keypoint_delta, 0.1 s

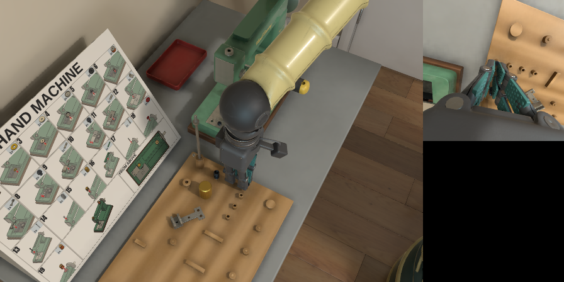R 51 802 467, 0 100 -1, -51 -1 -86, 8. Base. Camera 840, -1 82 57, 100 1 0

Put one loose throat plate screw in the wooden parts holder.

R500500500507500513493500488
